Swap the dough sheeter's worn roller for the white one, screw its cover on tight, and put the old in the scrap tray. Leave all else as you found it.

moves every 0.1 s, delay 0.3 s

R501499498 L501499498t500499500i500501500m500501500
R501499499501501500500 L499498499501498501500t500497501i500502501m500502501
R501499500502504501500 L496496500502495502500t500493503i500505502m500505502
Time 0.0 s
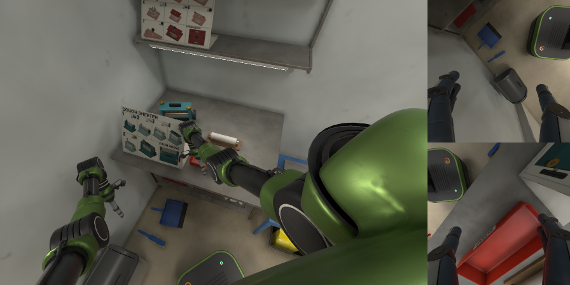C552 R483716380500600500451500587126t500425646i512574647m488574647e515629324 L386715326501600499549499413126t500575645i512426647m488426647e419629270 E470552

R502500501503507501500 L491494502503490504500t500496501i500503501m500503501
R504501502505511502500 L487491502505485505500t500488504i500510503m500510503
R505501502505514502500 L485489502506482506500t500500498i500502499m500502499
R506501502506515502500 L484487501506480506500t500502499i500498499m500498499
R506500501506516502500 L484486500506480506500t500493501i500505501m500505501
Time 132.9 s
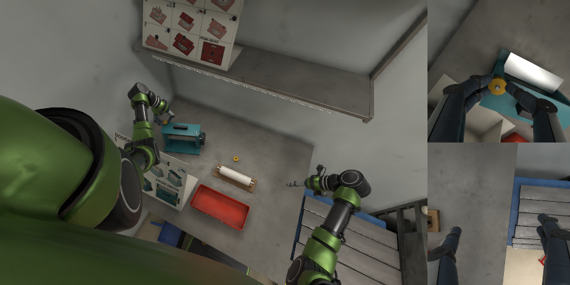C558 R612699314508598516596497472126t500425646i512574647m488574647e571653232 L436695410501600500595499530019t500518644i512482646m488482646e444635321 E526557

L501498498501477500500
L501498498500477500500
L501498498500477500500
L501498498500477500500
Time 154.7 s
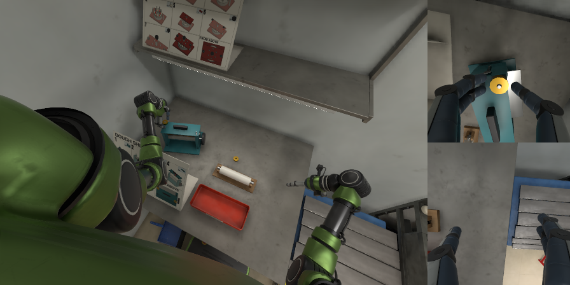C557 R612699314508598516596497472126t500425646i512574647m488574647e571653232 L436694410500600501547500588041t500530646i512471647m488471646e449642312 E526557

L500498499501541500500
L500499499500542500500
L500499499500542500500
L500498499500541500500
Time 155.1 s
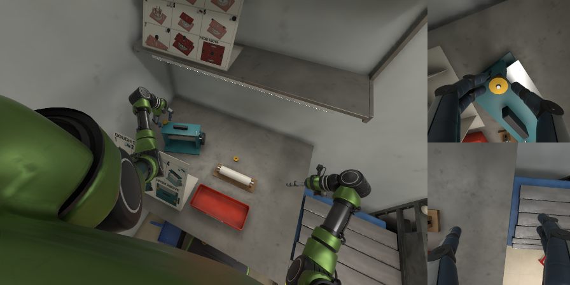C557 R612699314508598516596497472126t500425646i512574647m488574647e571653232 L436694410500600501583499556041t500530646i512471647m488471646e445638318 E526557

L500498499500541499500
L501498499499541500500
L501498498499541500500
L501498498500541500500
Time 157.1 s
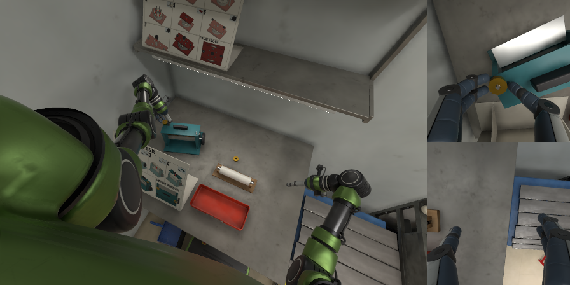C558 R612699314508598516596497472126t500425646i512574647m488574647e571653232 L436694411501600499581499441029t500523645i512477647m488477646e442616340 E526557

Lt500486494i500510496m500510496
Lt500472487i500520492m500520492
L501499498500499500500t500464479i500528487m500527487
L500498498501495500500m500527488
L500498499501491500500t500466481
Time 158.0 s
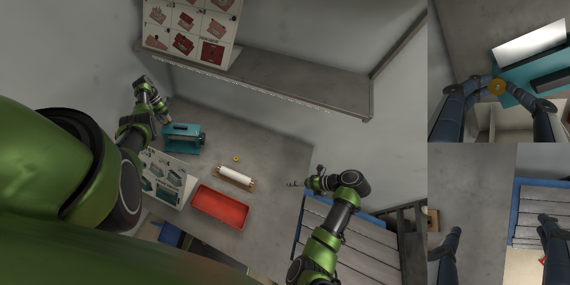C558 R612699314508598516596497472126t500425646i512574647m488574647e571653232 L436694411501600500584499446020t500519644i512482646m488481646e442619338 E526557

L500498497500477499500
L500498497500476499500
L500498497500476499500
L500498497500476500500
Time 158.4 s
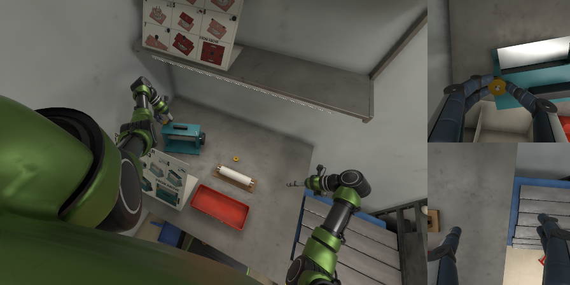C558 R612699314508598516596497472126t500425646i512574647m488574647e571653232 L436694411501600500594499466020t500519644i512483646m488481646e442623334 E526557

L500498497500476500500
L500498497500477500500
L500498497500477500500
L500498497500477500500
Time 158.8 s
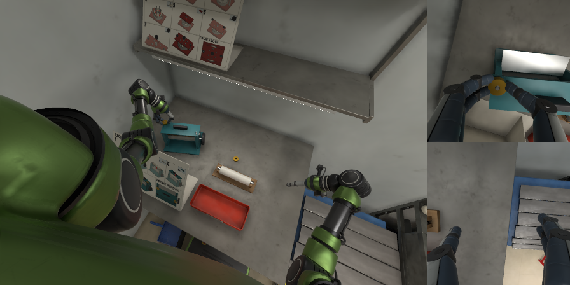C558 R612699314508598516596497472126t500425646i512574647m488574647e571653232 L436694411501600500600499496020t500519644i512483646m488481646e442629328 E526557

L500498497501476500500
L500498497501476500500
L500498497501476499500
L501498497500476499500
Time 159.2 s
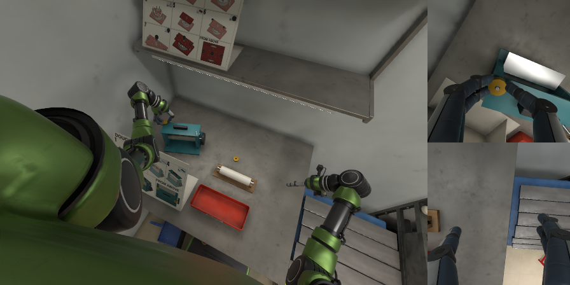C558 R612699314508598516596497472126t500425646i512574647m488574647e571653232 L436694410501600500598499519020t500519644i512483646m488481646e443632324 E526557

L501498497500477499500
L501498497500477500500
L501497497500477500500
L501498497500476500500
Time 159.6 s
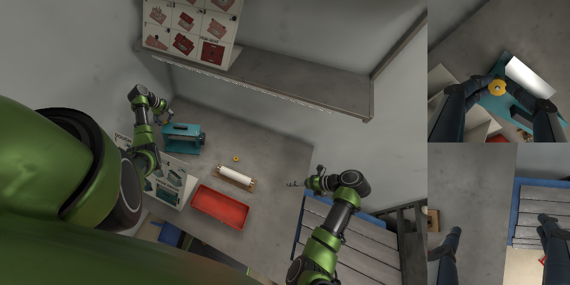C558 R612699314508598516596497472126t500425646i512574647m488574647e571653232 L436694410501600501587499549020t500519644i512483646m488481646e445637318 E526557

L501498497500476500500
L501497497501476500500
L501497497501477500500
L501497497500477500500
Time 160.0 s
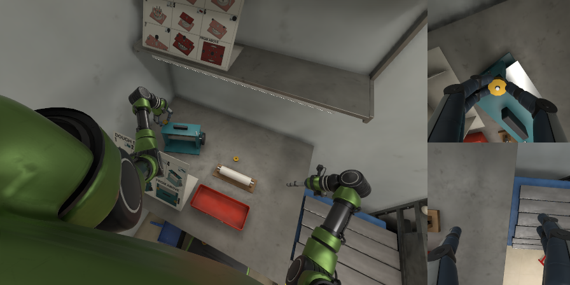C558 R612699314508598516596497472126t500425646i512574647m488574647e571653232 L436694410501600500573499568020t500519644i512483646m488481646e446639315 E526557

L501498497500477500500
L502497497500476500500
L502497497501476500500
L502497497500476500500
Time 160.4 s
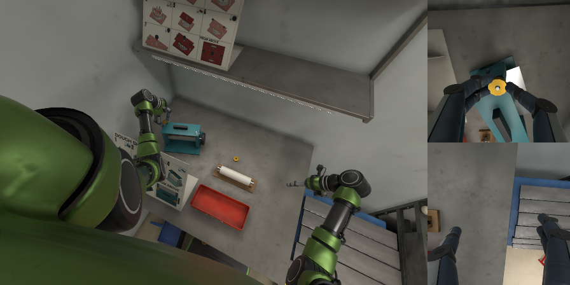C558 R612699314508598516596497472126t500425646i512574647m488574647e571653232 L436694410501600501552499585020t500519644i512483646m488481646e449642312 E526557

L502498497500477500500
L502498497500477500500
L502498497500480501500
L502497498500483501500
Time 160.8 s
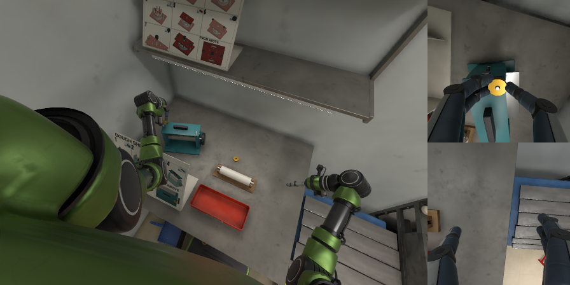C558 R612699314508598516596497472126t500425646i512574647m488574647e572653232 L436694410500600501524499597020t500519644i512483646m488481646e451644309 E526557

Lt500468483m500529486
L502498498501495500500
hold
hold
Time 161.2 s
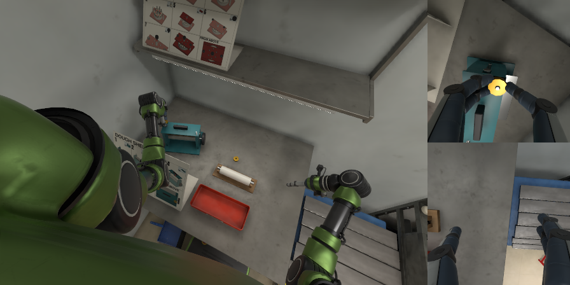C558 R612699314508598516596497472126t500425646i512574647m488574647e572653232 L436694410500600500501500600020t500519644i512483646m488481646e452644308 E526557

hold
Lt500483493i500513495m500515494
Lt500501500i500501500m500501500
Lt500501500i500499500m500499500
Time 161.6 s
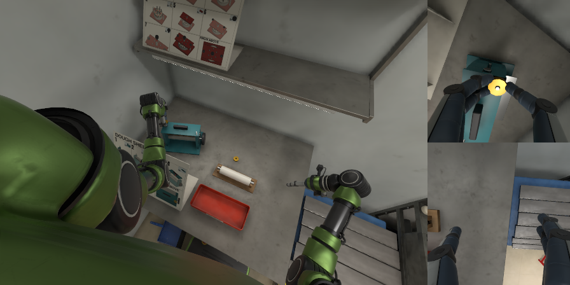C557 R612699314508598516596497472126t500425646i512574647m488574647e572653232 L436694410500600501499499600022t500520644i512482646m488480646e452644308 E526557

L502498498t500502500i500498500m500498500
Lt500502500i500497500m500497500
Lt500507500i500491500m500493500
Lt500509500i500490500
Lt500506501i500493500m500495500
hold
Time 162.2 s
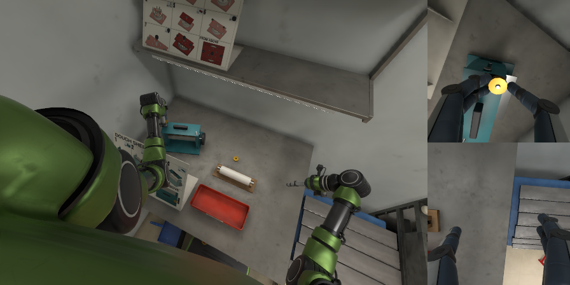C557 R612699314508598516596497472126t500425646i512574647m488574647e571653232 L436694410500600501499499600030t500524645i512478646m488476646e452644308 E526557

hold
L500499498500504500500
L500499498500511500500
L500499498500521500500
L500499498500531500500
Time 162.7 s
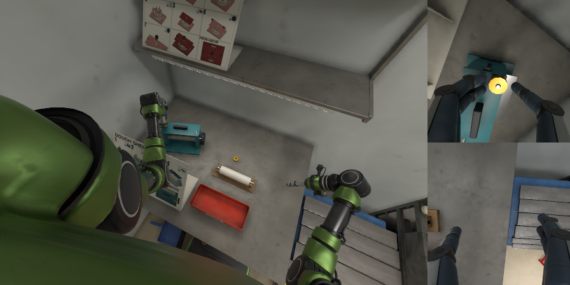C557 R612699314508598516596497472126t500425646i512574647m488574647e571653232 L436694410500600501499499600042t500530645i512471646m488471646e452644308 E526557

L500499498500537500500
L500499499500541500500
L500498499500541499500
L500498499500542499500
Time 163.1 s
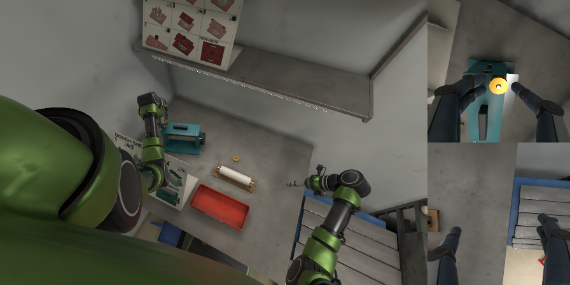C557 R612699314508598516596497472126t500425646i512574647m488574647e571653232 L436694410500600501524499597042t500530645i512471646m488471646e450644310 E526557

L500498499500541499500
L500498499501541500500
L500498499501541500500
L500499499500542500500
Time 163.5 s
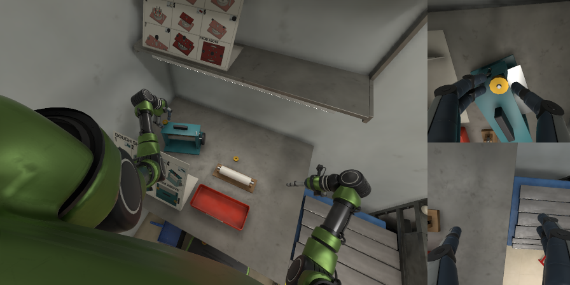C557 R612699314508598516596497472126t500425646i512574647m488574647e571653232 L436694410500600500562499578042t500530646i512471646m488471646e448641313 E526557

L500499499500542500500
L501498499500541500500
L501498499500541499500
L501498499499541500500
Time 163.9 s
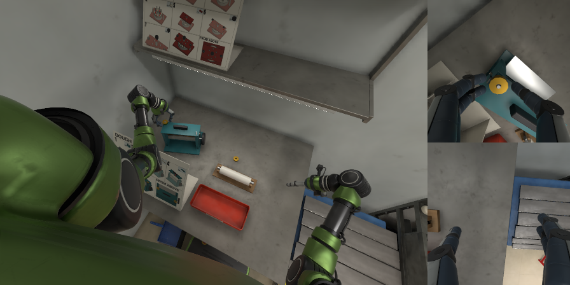C557 R612699314508598516596497472126t500425646i512574647m488574647e571653232 L435694410500600501594499534042t500530646i512471646m488471646e444634323 E526557

L500498499499541500500
L501499498500541500500
L501498498500538500500
L502498497500531500500
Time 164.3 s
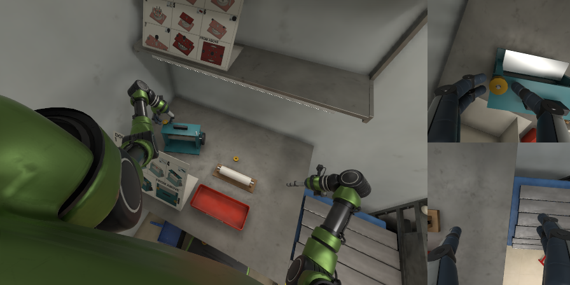C557 R612699314508598516596497472126t500425646i512574647m488574647e571653232 L435694411501600500599499486042t500530646i512471646m488471646e442626332 E526557

L501498497500522500500
hold
hold
hold
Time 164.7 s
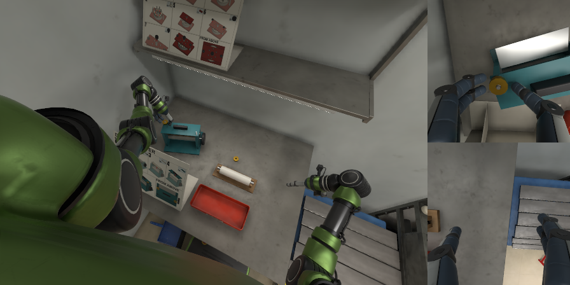C558 R612699314508598516596497472126t500425646i512574647m488574647e571653232 L435694411501600500585499447042t500530646i512471646m488471646e442618338 E526557

hold
Lt500496500i500504500m500504500
Lt500495500i500505500m500505500
Lt500495500
Lt500495500i500505500m500505500
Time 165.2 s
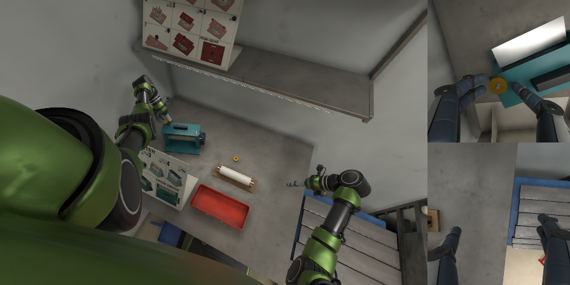C557 R612699314508598516596497472126t500425646i512574647m488574647e571653232 L435694411501600500581499441042t500530646i512471646m488471646e442617339 E526557

Lt500495500i500504500m500505500
Lt500495500i500505500
Lt500495500i500504500m500505500
Lt500500499i500504500m500499500
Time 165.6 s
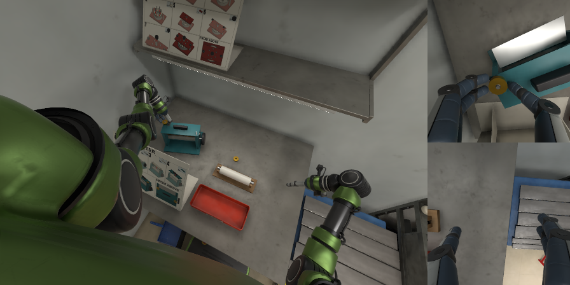C558 R612699314508598516596497472126t500425646i512574647m488574647e571653232 L435694411501600500581499441030t500524645i512477646m488477646e442617339 E526557

Lt500499500i500501500m500501500
Lt500485494i500510496m500511496
Lt500472487i500519492m500521492
Li500520492m500521492
Li500519493
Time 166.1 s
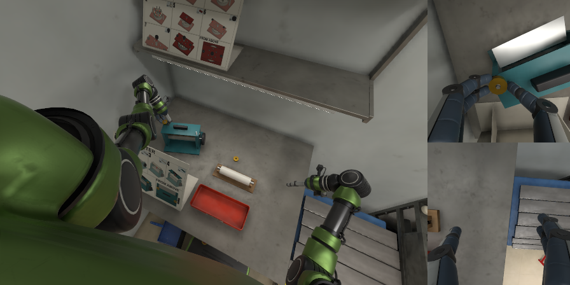C558 R612699314508598516596497472126t500425646i512574647m488574647e571653232 L435694411501600500581499441025t500522646i512480647m488479647e442617339 E526557

L500497499500496500500t500473486i500522491m500522491
L500497499500491500500t500472486m500523491
L500497498500484500500t500471485m500523490
L501497498500480500500t500468482i500525489m500526488
